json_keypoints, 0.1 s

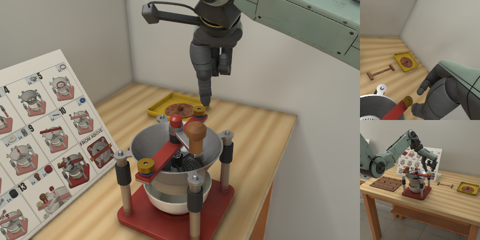R 698 -32 218, 0 0 -100, 52 -85 1, 11, tips 18 36 148, 21 78 150, 8 54 76, -13 52 68. Base. Camera 387 444 482, 54 -68 -50, -79 -61 -2
{"arm": {"points": [697.1, -31.6, 338.4, 689.7, -18.9, 218.3, 705.7, -45.3, 218.5], "thumb": [18.2, 35.9, 148.3], "index": [20.5, 78.0, 149.8], "middle": [8.4, 53.9, 76.2], "ring": [-13.4, 52.2, 67.8]}, "base": [0.0, 0.0, 0.000]}

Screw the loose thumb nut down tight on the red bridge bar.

{"arm": {"points": [667.1, -59.6, 355.3, 653.4, -41.9, 235.2, 679.9, -78.0, 235.3], "thumb": [19.2, 24.9, 148.3], "index": [19.5, 88.0, 149.8], "middle": [8.4, 53.9, 82.2], "ring": [-13.4, 51.2, 73.8]}}
